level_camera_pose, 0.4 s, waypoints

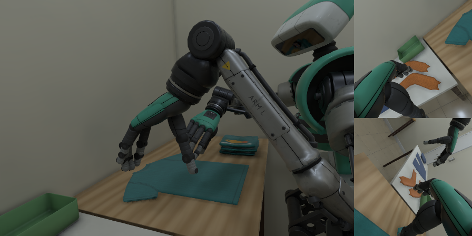R 51 204 632, -43 90 -4, -32 -20 -93, 96, tips 15 -12 123, 21 106 124, 4 106 125, -13 107 122, -28 104 102. L -36 140 380, 0 100 0, 92 0 -40, 96, tips 15 12 123, 21 -106 124, 4 -106 125, -13 -107 122, -28 -104 102. Base. Camera 1160, -1 15 99, 100 6 0
R513551408457590496468480407096t500500500i500500500m500500500r500500500l500500500 L491535345500600500592500460096t500500500i500500500m500500500r500500500l500500500 B500500500

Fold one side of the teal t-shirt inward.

R538559407500600500460500408096
